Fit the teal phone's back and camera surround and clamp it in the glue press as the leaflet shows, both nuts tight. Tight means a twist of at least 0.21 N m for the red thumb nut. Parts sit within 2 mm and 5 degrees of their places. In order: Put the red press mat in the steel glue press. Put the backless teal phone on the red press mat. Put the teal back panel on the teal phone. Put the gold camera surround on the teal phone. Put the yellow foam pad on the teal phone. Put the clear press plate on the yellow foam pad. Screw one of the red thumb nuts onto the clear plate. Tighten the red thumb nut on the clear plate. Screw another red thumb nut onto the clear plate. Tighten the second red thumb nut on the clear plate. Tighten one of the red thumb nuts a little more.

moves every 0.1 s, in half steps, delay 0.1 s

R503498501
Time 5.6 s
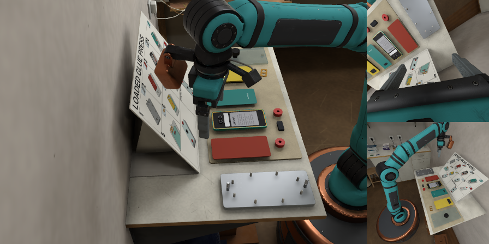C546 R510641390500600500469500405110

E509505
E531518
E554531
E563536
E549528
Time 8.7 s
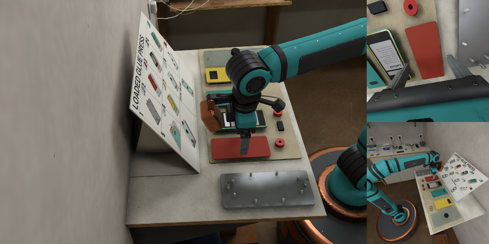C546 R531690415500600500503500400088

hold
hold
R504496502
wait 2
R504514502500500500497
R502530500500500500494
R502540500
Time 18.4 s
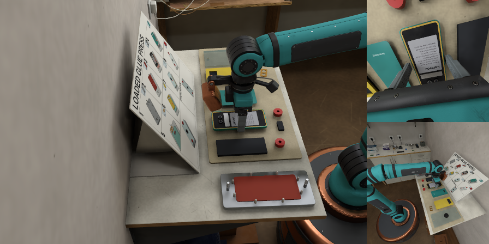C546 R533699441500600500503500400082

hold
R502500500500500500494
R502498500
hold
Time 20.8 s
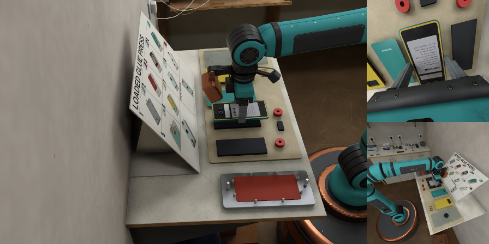C546 R533689441500600500503500400075

hold
R505496482
R506496460
R510496425500502500500
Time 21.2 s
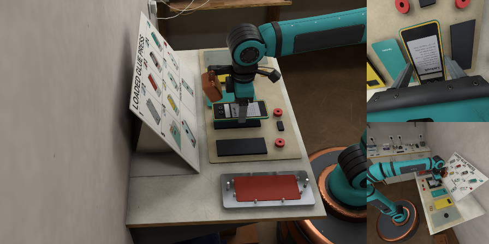C546 R534689439500600500503500400075

R513498399
R516498381
R517498373498502500500
R517498371
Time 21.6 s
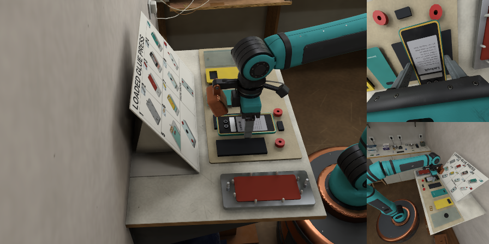C546 R537689422500600501502501400075

R517498371498502500500
R517498369
R517498371
R517498373
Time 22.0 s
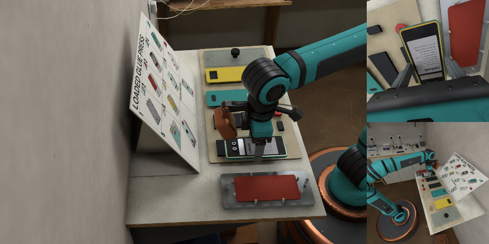C546 R541689401500600501501501400075

R518500381
R515504401
R512510423
R508516454
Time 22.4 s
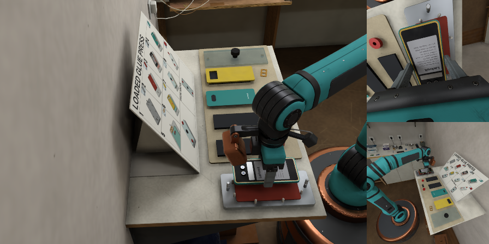C546 R544690383500600501501501400075

R505518476
R504516492
R504512498
hold
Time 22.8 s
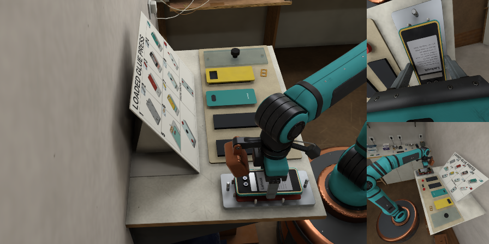C546 R545693380500600500501500400075

hold
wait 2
R502502502
R502506502
R502512500
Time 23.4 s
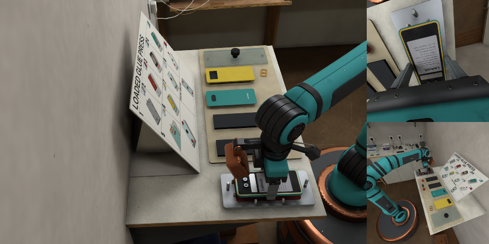C546 R545694380500600500501500400075

R502514500
R502514500
R502510502
R502508502
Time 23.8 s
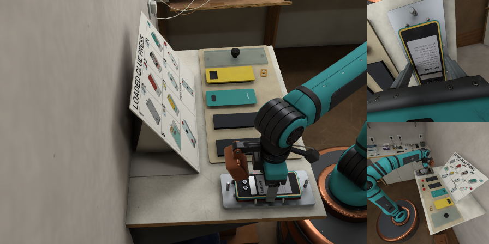C546 R545697380500600500501500400075

R502504502500498500514
R502502502500498500508
hold
hold
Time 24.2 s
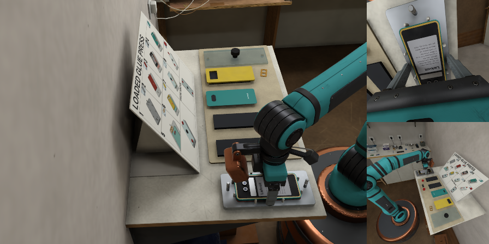C546 R544698380500600500502500400083

hold
hold
R504478500
R502460504
R501444516
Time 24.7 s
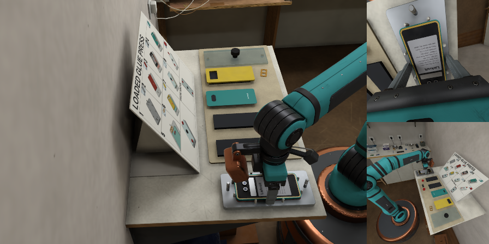C546 R545696380500600500502500400083

R500444534
R498456566
R493468597500498500504
R490480623
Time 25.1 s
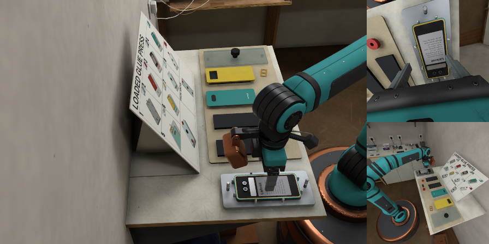C546 R543688389500600500502500400083

R489488633500496500500
R489494637500496502497
R491496639502496502500
R491496641502496502500
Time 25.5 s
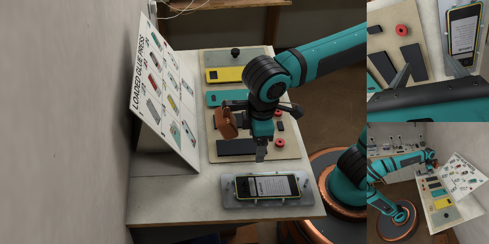C546 R539687410500600499504499400084

R493496641502496500500
R493494641
R493496641
R493496641502502500504
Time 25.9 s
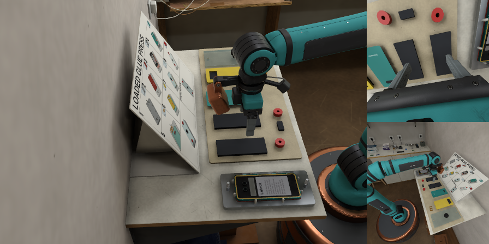C546 R536687433500600499506499400084

R493496641
R493496639502504502497
R493496633502504502500
R494500614
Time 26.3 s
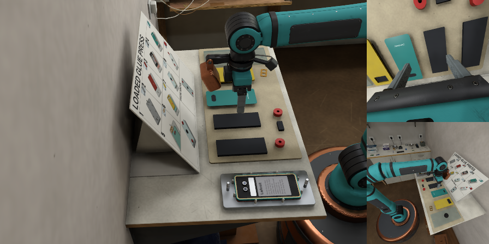C546 R532686455500600499504499400085

R495504592
R497512560502502500500
R500518534
R501518516
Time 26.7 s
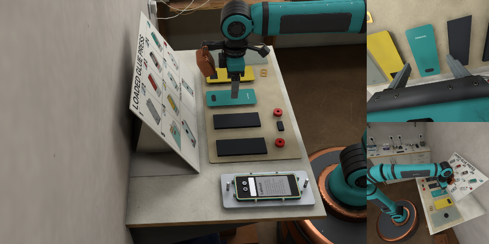C546 R530688467500600499503499400085

R500514506502500500500
R502508502
hold
hold
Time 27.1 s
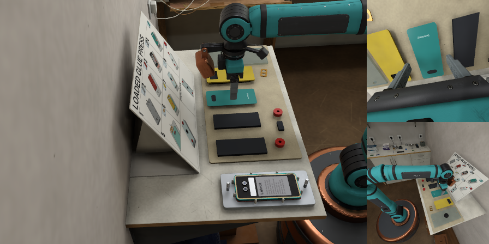C546 R530690468500600500503500400085

hold
hold
R500516498500500500497
R500532498500500500494
R500542498
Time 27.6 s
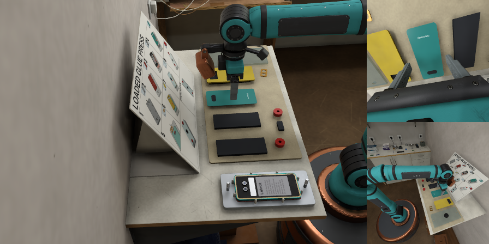C546 R529692468500600500503500400079

R502538500
R504528500
R504520500
R502514500
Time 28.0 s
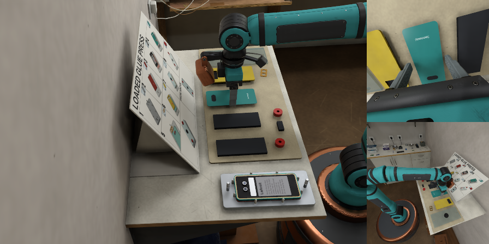C546 R530698468500600500503500400079

R502508500
hold
hold
R502498500500500500494
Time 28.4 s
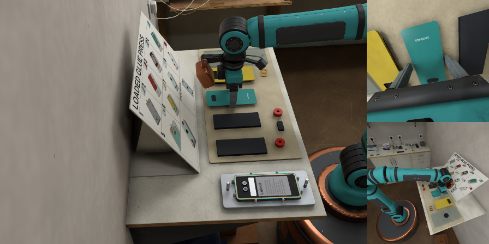C546 R530699468500600500503500400079

hold
hold
hold
R502498498500500500496
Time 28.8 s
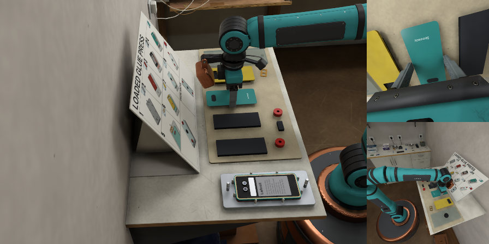C546 R529699468500600500503500400073

hold
hold
R502496500
R502496500500500502497
hold
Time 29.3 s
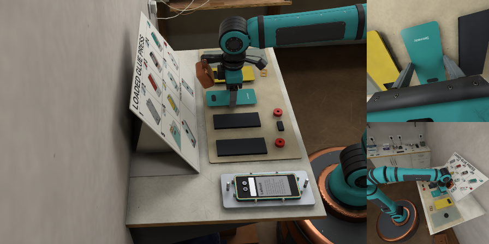C546 R529699468500600500503500400071

R502498500
R502498500500500500500
hold
R502492500
R502478500
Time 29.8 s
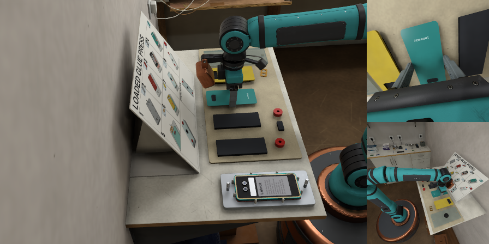C546 R529699468500600500503500400071

R502464500
R502450500
R502450500
R502456500
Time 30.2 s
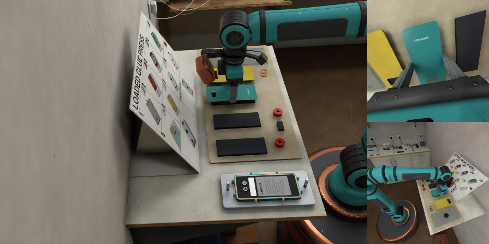C546 R529693468500600500503500400071

R502470500
hold
R502492500
hold
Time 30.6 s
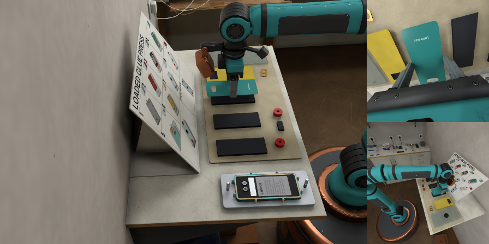C546 R529689468500600500503500400071

hold
R505498480
R506498456
R510498419500502500500
R512498393
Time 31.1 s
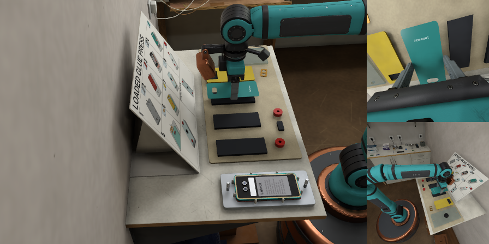C546 R530689462500600500502500400071

R513498373500502500500
R515498367500502500500
R517498365
R517500363498502500500
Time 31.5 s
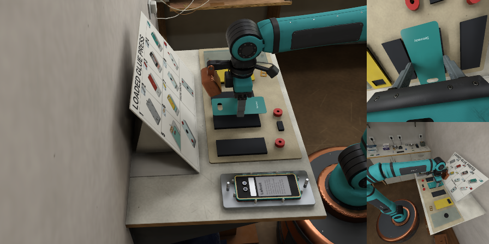C546 R534689441500600501501501400071

R519500363498504500500
R517500363
R519498363
R519498363
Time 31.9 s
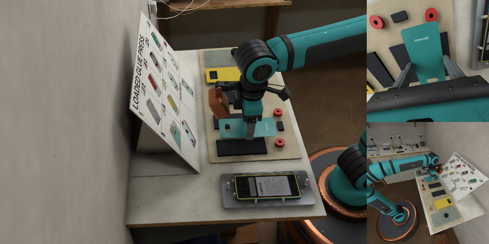C546 R538689419500600501500501400071

R521500365
R519500365498498500500
R519500367
R517500373
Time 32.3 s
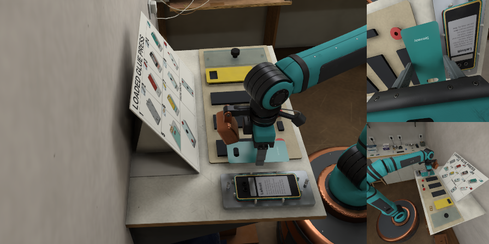C546 R542690397500600501500501400071

R516504391
R514510415
R507516446
R504520470
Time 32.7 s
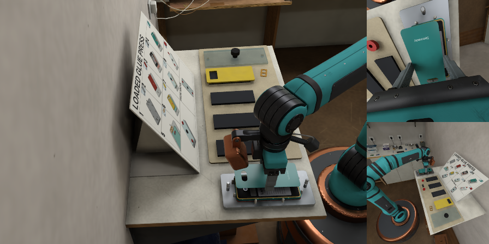C546 R544691382500600501500501400071

R503518488
R504514496
hold
hold
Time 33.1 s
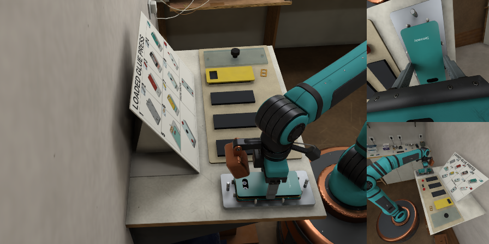C546 R545694380500600500500500400071

hold
R502498502
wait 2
R502502502
R502508502
R502510502
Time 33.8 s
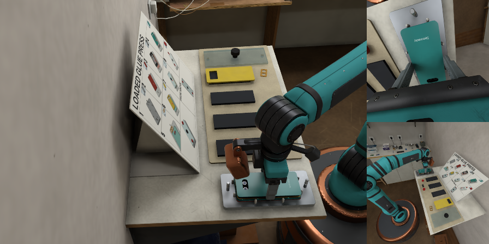C546 R545695380500600500500500400071

R502508502
hold
hold
hold
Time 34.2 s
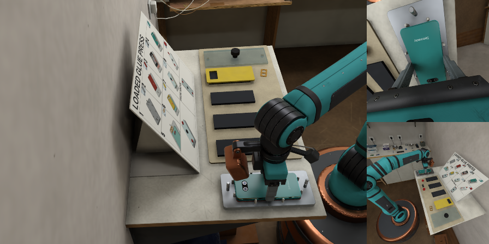C546 R545696380500600500500500400071

R504498500500500500509
hold
hold
hold
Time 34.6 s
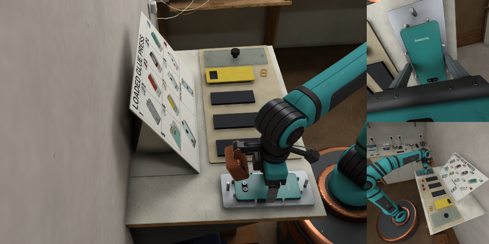C546 R545696380500600500500500400080

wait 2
R502480504
R505466512500500500497
R508458536500500500507
R515464565500500500495
R521476597
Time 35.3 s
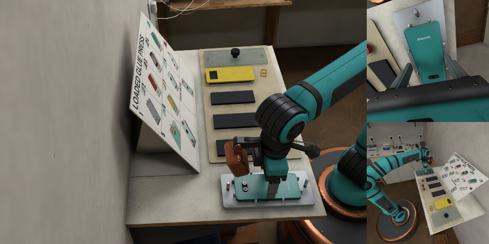C546 R545692383500600500500500400077

R526486621500500500495
R529494633
R529496639500502502496
R529496641
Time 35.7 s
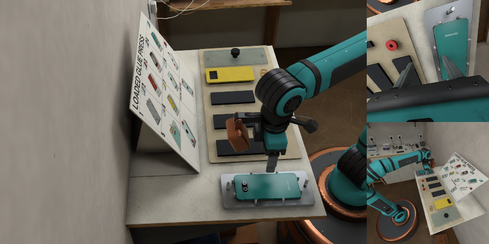C546 R548690402500600499500499400064

R529496641502502500496
R529496641502502500500
R529496641502502500495
R527496641
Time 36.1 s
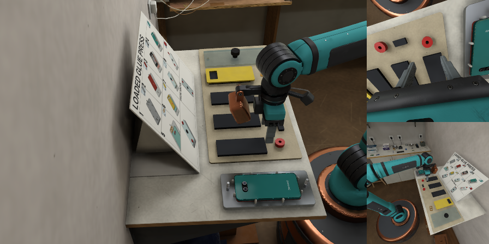C546 R551690425500600499499499400055

R527496641
R525496641502504500500
R525496641502506500500
R525496641504510500500
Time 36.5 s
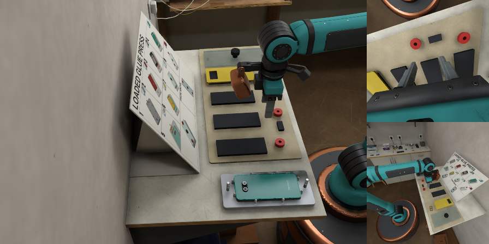C546 R554689448500600498498498400055

R525498641504512500503
R523498641504514500500
R520496643502516500495
R518496641502516500500
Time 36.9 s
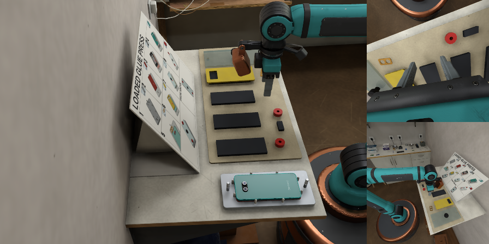C546 R557689471500600499491499400058

R513496637502514500500
R510500620504512500500
R505504598504510500500
R503512566
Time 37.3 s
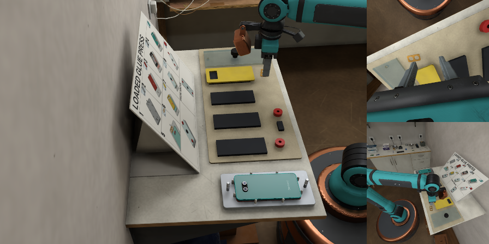C546 R560689493500600499483499401053

R502518540502504500500
R501518518
R500514506
hold
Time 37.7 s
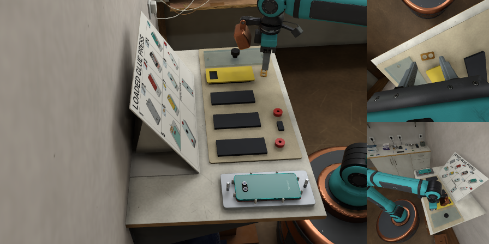C546 R561692499500600499481499402053

R502504500
R502500500
hold
hold
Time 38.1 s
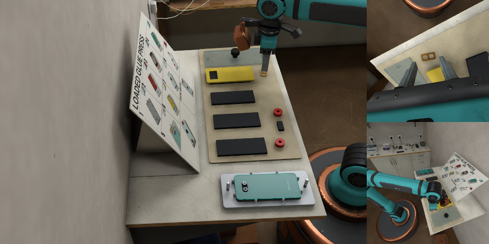C546 R561693499500600500480500402053

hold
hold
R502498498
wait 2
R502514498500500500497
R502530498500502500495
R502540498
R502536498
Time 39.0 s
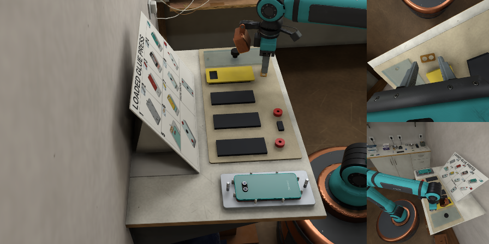C546 R561697499500600500480500402048

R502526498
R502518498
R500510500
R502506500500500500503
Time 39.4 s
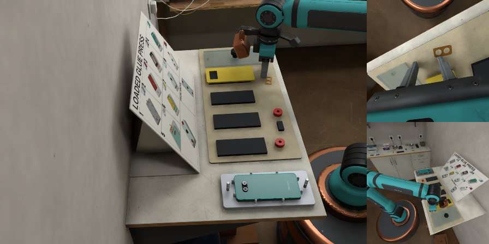C546 R561701499500600500480500402048

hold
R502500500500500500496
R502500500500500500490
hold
